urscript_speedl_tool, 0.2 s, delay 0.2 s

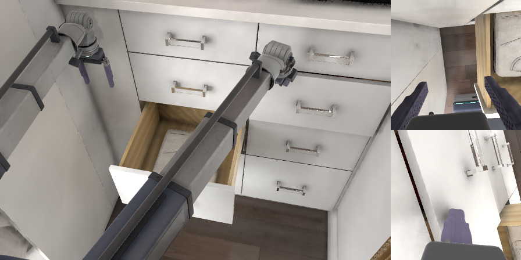R 253 818 870, 28 84 46, -54 54 -65, 0. L -369 856 940, 0 100 0, 97 0 -23, 80. Camera 1735, -3 77 64, 100 4 0

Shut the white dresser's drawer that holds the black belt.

speedl(in_tool([-0.003, -0.009, 0.006, 0.00, 0.00, 0.00]), a=5) # right
rq_move(253) # right
speedl(in_tool([0.000, -0.001, 0.000, 0.00, 0.00, 0.00]), a=5) # left
rq_move(0) # left
